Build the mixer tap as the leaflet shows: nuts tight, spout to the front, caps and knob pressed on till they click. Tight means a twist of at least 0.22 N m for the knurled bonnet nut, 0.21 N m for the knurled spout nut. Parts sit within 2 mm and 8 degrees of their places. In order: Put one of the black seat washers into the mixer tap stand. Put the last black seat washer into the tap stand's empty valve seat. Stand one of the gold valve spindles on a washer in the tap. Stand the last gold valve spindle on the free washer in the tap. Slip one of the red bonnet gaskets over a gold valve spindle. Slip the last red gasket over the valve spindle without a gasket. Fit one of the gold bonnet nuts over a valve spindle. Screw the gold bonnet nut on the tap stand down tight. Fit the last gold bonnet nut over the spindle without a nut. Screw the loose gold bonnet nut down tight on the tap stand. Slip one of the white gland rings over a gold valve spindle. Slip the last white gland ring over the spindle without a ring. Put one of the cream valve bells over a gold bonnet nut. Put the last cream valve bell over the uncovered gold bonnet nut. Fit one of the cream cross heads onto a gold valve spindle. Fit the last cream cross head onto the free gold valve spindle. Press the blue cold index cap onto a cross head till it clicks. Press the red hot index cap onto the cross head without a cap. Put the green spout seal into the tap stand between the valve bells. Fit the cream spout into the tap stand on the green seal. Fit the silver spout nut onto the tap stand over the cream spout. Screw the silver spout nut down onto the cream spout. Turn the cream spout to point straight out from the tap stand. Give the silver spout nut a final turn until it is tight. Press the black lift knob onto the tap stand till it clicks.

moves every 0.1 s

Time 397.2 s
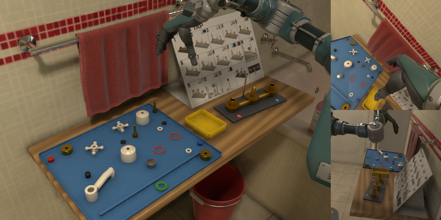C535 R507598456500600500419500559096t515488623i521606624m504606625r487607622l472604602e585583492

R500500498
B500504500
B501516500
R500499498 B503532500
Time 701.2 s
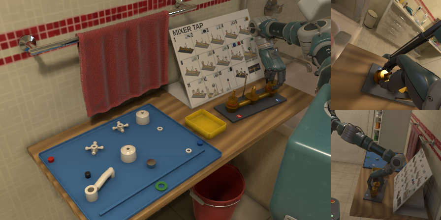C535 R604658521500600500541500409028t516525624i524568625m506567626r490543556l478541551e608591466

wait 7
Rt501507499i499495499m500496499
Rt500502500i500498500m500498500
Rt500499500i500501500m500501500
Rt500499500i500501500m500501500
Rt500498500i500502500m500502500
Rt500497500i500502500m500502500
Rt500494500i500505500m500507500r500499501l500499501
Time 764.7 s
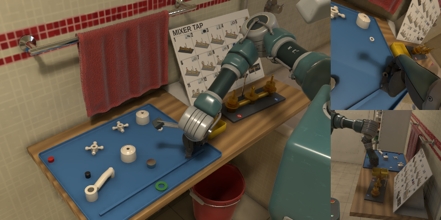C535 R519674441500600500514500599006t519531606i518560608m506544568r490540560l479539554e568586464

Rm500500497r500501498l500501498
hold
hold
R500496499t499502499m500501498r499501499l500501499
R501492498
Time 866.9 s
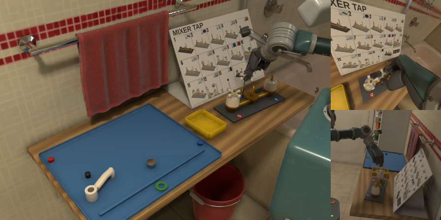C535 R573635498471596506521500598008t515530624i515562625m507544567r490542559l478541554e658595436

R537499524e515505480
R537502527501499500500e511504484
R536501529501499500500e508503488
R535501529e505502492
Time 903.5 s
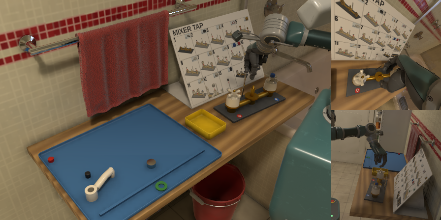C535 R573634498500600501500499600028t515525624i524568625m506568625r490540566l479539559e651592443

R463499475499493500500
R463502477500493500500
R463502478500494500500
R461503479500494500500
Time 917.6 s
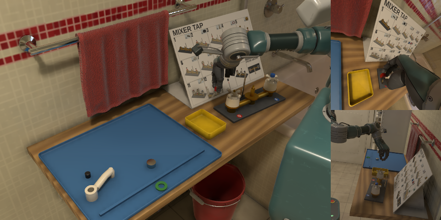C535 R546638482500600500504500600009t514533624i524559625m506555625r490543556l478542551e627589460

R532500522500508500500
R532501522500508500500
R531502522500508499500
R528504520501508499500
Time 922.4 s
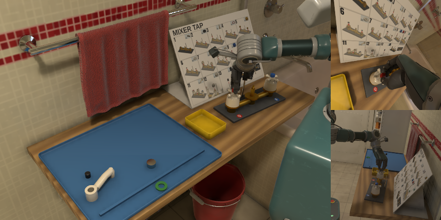C535 R562647494500600500519500598008t514534624i524558625m507555625r490543556l478542551e639590453

R500503499
R500503499
hold
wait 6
R500502498t504521493i497488495m499493497
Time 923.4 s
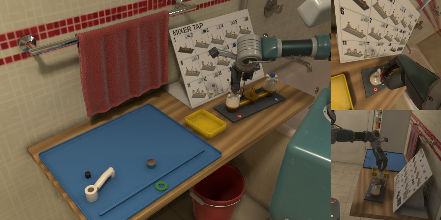C535 R562647494500600500519500598008t514534624i524558625m507555625r490543556l478542551e639590453

R500501498t503517494i497489496m499495498
R500500498t503514496i497490497m500496499
R500499499t503512496i498492497m500497499
R501498499t503511497i498492497
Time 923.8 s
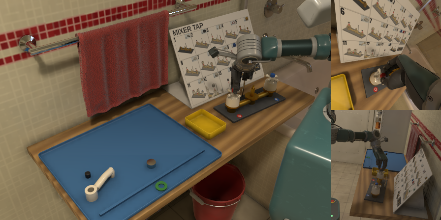C535 R562647494500600500519500598009t515533625i524559626m506555626r490543556l478542551e639590453

Rt502510497i499493497m500497498
R500498498t502509498i499493498
R500497498t501509498i499493498m500498499
hold
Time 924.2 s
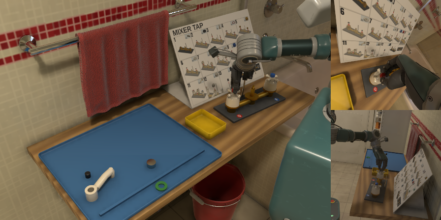C535 R562647494500600500519500598009t516533625i524559625m506555625r490543556l478542551e639590453

R500497499i498494498
R500497499t501508498
R500497499l500500501
hold
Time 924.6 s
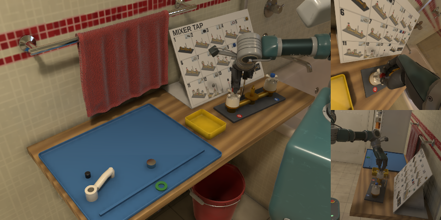C535 R562646494500600500519500598010t515533625i523559626m506555626r490543556l478542551e639590453

hold
Rt500508498i499494498r500500501
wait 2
Rm500498499
hold
Rt500505499i500496499m500499500
Rt500501500i500499500m500499500
Rt500499500i500501500m500501500
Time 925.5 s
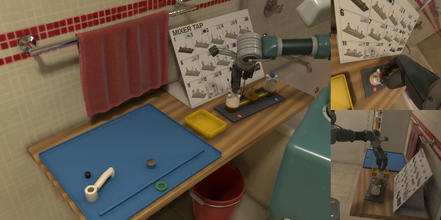C535 R562646494500600500519500598011t515532625i524560626m506556626r490543557l478542552e639590453

R500499498t500498500i499502500m500502500
Rt500498500i499502500m500503500
Rt500498500i500503500m500503500
Ri500501500
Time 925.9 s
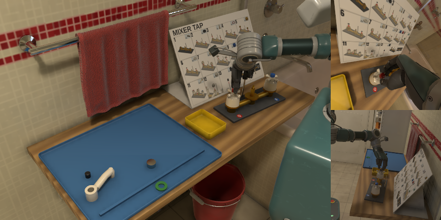C535 R562646494500600500519500598017t515529625i523563626m506559626r490543557l478542552e639590453

Rm500502500r500500501l500500501
Rt500501499m500503499r500500502l500500502
Rt500502499i500499499r500497504l501498505
Rt500499499i500503499m500505499r500499504l501499503
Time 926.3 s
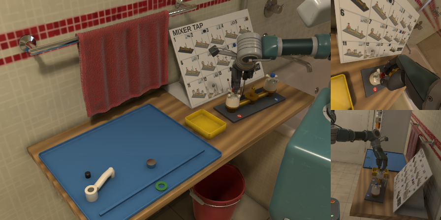C535 R562646494500600500519500598017t515530624i523562625m506562625r490541560l478540555e639590453

Rt500495500i500506500m500507500l500499502
Rr500500502l500500502
Rr500500502
Rr500500502
Rr500500502l500500501
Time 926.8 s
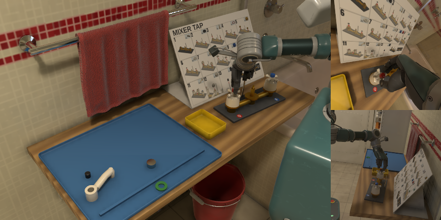C535 R562646494500600500519500598028t515525625i523568626m506568625r490541564l478540558e639590453

R500498499t500498500i500502500m500502500
R500494499l501500501
R500490498m500501500r500499501
R500488497l501499501
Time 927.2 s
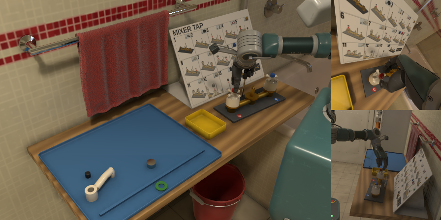C535 R562644494500600500519500598031t515524625i523570626m506570625r490541565l479540559e639590453

R500487497r500499501
R499487497
R499489497
hold
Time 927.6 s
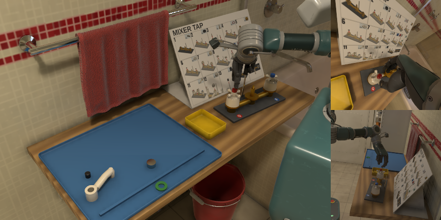C535 R562639493500600500519500598031t515524625i523570626m506570625r490540566l479539559e639590453

hold
R501499499
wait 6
Ri500501500
Rt500494501i499508502m499494497
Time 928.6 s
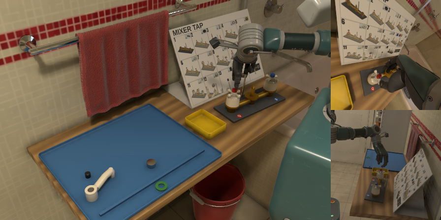C535 R562639493500600500519500598032t515523625i523571626m506570625r490540566l479539559e639590453

Rt500482502i497521502m499482482
Rt500472500i495526500m499474462
Rt501472497i495526496m500481459
Rt501480497i495516496m501493469
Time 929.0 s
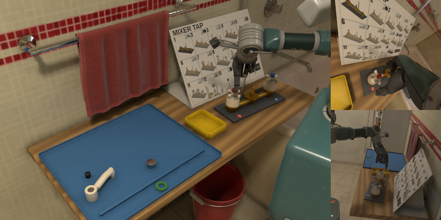C535 R562639493500600500519500598062t515495625i518601625m505543584r490540566l479539559e639590453

Rm501498488
Rt500496499m501500495
Rm500500498
R499499497t500501500i500499500
R497499495
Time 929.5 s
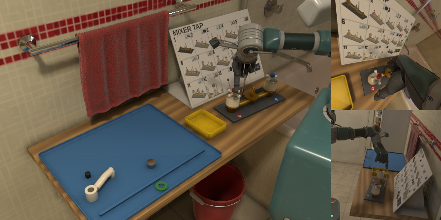C535 R562639493500600500519500598070t515488623i516605624m506543575r490540566l479539559e639590453

R493499491500501500500t499503501i499497501
R489499485500502500500
R485499478500503500500t500506501i500493501
R480498471500504500500t500508502i500491502m500500499r500500499
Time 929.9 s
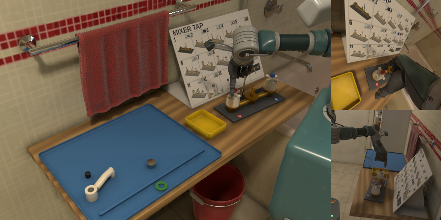C535 R557639487500600500522500597063t515493624i515599625m506543575r490540566l479539559e635590456

R476498467500505500500t500501500i500499500r501500500
R473499465500505500500t500504500i500497500r500500501
R473501464500505500500t500507499i500497499r500500501
R474503465500506500500t500509499i500496500
